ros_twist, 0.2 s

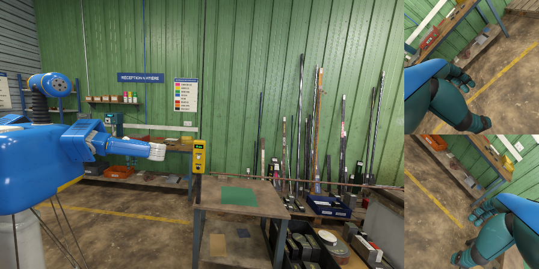R 447 -219 183, 0 0 -100, 100 9 0, 65, tips 15 6 125, 22 87 125, 4 87 125. L 443 195 171, 0 0 -100, -100 1 0, 61, tips 15 -9 124, 21 -85 126, 4 -85 125. Base. Camera -653 -879 653, 98 13 -18, 14 -99 4

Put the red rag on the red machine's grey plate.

right_twist: {linear: {x: 0.000, y: 0.007, z: 0.001}, angular: {x: -0.01, y: 0.00, z: 0.00}}
right_gripper: {position: 0.065}
right_thumb: {thumb_x: 0.000, thumb_y: 0.000, thumb_z: 0.000}
right_index: {index_x: 0.000, index_y: 0.000, index_z: 0.000}
right_middle: {middle_x: 0.000, middle_y: 0.000, middle_z: 0.000}
left_twist: {linear: {x: 0.000, y: 0.007, z: -0.001}, angular: {x: 0.00, y: 0.00, z: 0.00}}
left_gripper: {position: 0.061}
left_thumb: {thumb_x: 0.000, thumb_y: 0.000, thumb_z: 0.000}
left_index: {index_x: 0.000, index_y: 0.000, index_z: 0.000}
left_middle: {middle_x: 0.000, middle_y: 0.000, middle_z: 0.000}
cmd_vel: {linear: {x: 0.116, y: 0.242}, angular: {z: 0.01}}
